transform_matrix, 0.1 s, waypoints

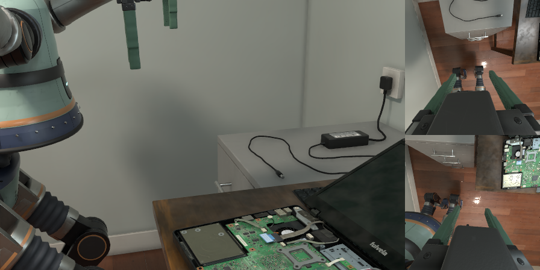R 291 -355 278, 4 2 -100, -3 -100 -2, 60. L 403 -79 321, 0 0 -100, 0 -100 0, 80. Camera 236 -1161 394, 21 93 -31, 97 -22 -2
right matrix: 0.999 -0.035 0.035 0.291 -0.035 -0.999 0.019 -0.355 0.035 -0.020 -0.999 0.278; gripper: 0.060
left matrix: 1.000 0.001 0.002 0.403 0.001 -1.000 -0.001 -0.079 0.002 0.001 -1.000 0.321; gripper: 0.080

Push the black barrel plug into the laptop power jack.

right matrix: 0.952 -0.196 0.234 0.323 -0.224 -0.970 0.098 -0.364 0.208 -0.146 -0.967 0.249; gripper: 0.024
left matrix: 1.000 0.001 0.002 0.403 0.001 -1.000 -0.001 -0.058 0.002 0.001 -1.000 0.317
